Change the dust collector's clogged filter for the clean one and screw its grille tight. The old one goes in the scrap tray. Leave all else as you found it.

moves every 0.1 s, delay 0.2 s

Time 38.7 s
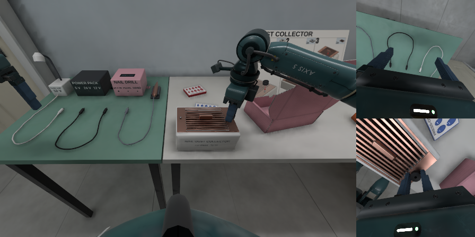C543 R547580338502600500548499588026e604541296 L396557323502600505400502504110e374510255 E500542

R500500500500442499500
R500500500500443499500
R500500500499443500500
R500500500499443500500
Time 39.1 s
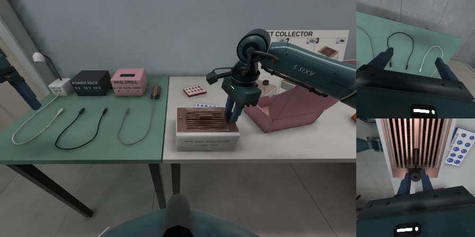C543 R547580340502600501467499594026e604542296 L396557323502600505400502504110e374510255 E500542

R500500500500443500500
R500500500500442499500
R500500500500442499500
R500500500500443499500
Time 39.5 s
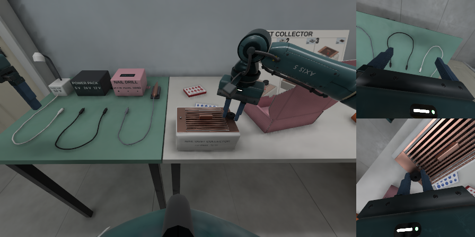C543 R545580341501600503404500529026e605542296 L396557323502600505400502504110e374510255 E500542

R500500500500456500500
R500500500500477500500
hold
hold
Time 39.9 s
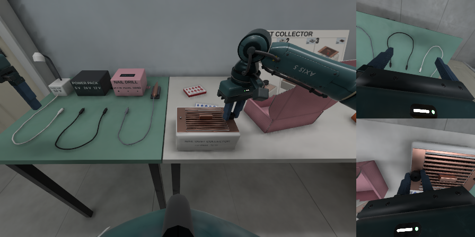C543 R543580341499600503409500460026e604543296 L396557323502600505400502504110e374510255 E500542

hold
R500499500
R500498500
hold
hold
R500500500500500500515
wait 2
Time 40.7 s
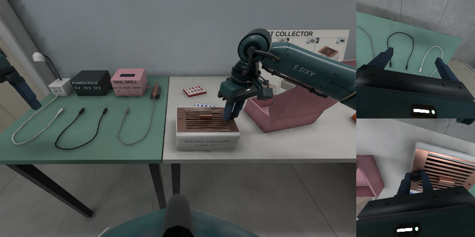C543 R543580341499600502409500458026e604543296 L396556323502600505400502504110e374510255 E500542

hold
hold
hold
R500500500500513500500
R500500500500537500500
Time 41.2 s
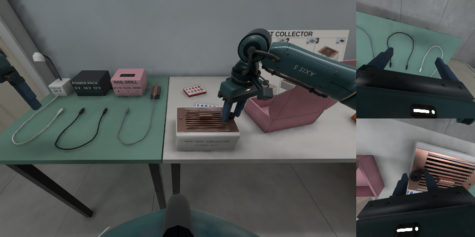C543 R543580341499600503409500458041e604543296 L396557323502600505400502504110e374510255 E500542

R500500500500555500500
R500500500500561500500
R500500500501561500500
R500500500501561500500
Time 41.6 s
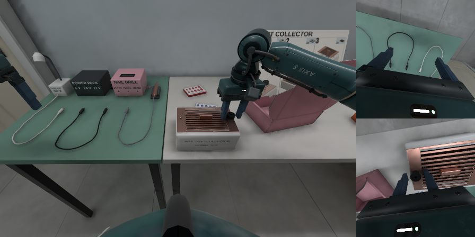C543 R545580341500600503400500502041e604543296 L396557323502600505400502504110e374510255 E500542

R500500500500562501500
R500500500500562501500
R500501500500561500500
R500501500500561500500
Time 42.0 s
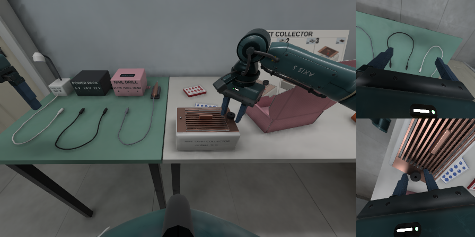C543 R546580340502600502439500579041e604543296 L396557323502600505400502504110e374510255 E500542

R500500500501561500500
R500500500501562500500
R500500500500562500500
R500500500500561501500
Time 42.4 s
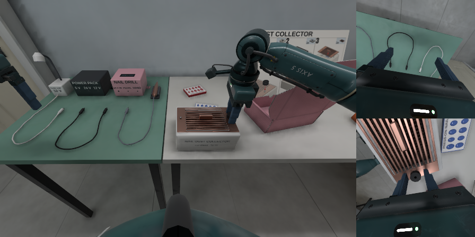C543 R547580338503600500524499597041e604543296 L396557323502600505400502504110e374510255 E500542

R500500499500548501500
R500500500500524500500
R500500500
hold
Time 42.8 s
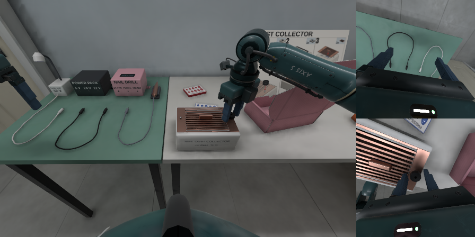C543 R546580337501600498588500548041e603544297 L396557323502600505400502504110e374510255 E500542

hold
hold
R500500500500500500496
hold
hold
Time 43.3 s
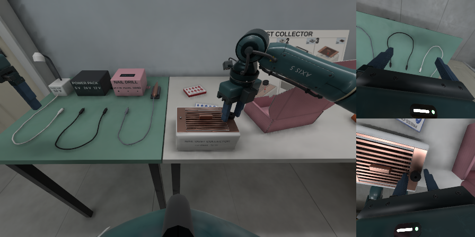C543 R546580337502600498590499543041e603544297 L396557323502600505400502504110e374510255 E500542

R500500500500500500496
hold
R500500500500500500496
hold
